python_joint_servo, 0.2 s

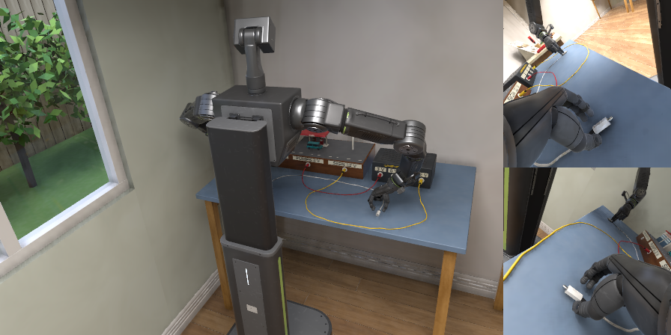R joints 50 69 -102 80 138 -48 -114, 325 -366 827, -10 2 -100, 1 100 2, 28, tips 13 19 105, 20 59 106, 5 59 105, -8 34 55, -18 33 50. L joints 57 55 -110 97 115 -29 -77, 332 183 828, -10 -2 -99, 1 100 -3, 28, tips 12 -18 105, 20 -59 106, 5 -60 106, -8 -34 55, -18 -33 50. Torso joints 859. Base. Camera -1128 -675 1806, 76 47 -46, 48 -87 -11
right.servo_j([0.869, 1.212, -1.773, 1.393, 2.400, -0.836, -1.987])
right.gripper.move(0.028)
right.move_thumb(0.013, 0.019, 0.105)
right.move_index(0.020, 0.059, 0.106)
right.move_middle(0.005, 0.059, 0.105)
right.move_ring(-0.008, 0.034, 0.055)
right.move_little(-0.018, 0.033, 0.050)
left.servo_j([1.003, 0.966, -1.927, 1.700, 2.006, -0.503, -1.351])
left.gripper.move(0.028)
left.move_thumb(0.012, -0.018, 0.105)
left.move_index(0.020, -0.059, 0.106)
left.move_middle(0.005, -0.060, 0.106)
left.move_ring(-0.008, -0.034, 0.055)
left.move_little(-0.018, -0.033, 0.050)
torso.move(0.859)
base.move(0.000, 0.000, 0.000)

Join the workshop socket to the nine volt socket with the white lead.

right.servo_j([0.834, 1.189, -1.767, 1.364, 2.415, -0.824, -2.021])
right.move_little(-0.017, 0.033, 0.049)
left.servo_j([0.961, 0.951, -1.916, 1.670, 2.014, -0.486, -1.382])
left.gripper.move(0.029)
